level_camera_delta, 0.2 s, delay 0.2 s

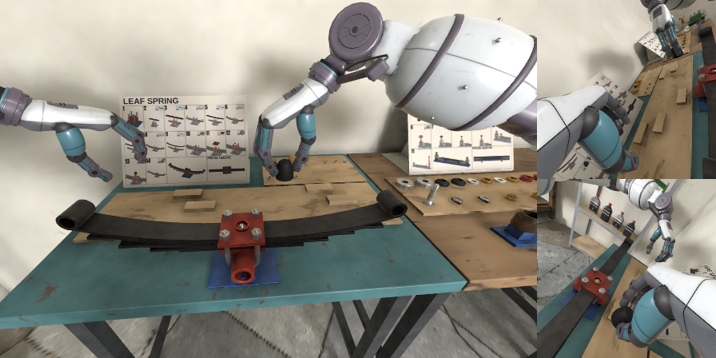R 34 203 398, 1 100 1, -100 1 -8, 28, tips 22 32 153, 34 82 155, 9 79 154. L -335 216 424, 19 97 18, -69 26 -68, 57, tips 21 -19 153, 30 -97 155, 6 -96 155. Base. Head -4 31. Camera 385, 0 52 86, 100 0 0

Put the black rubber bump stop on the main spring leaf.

R443502434499500501485t501511498i499494499m500495498 L500500500500500500499t500500500i500500500m500500500 B500500500
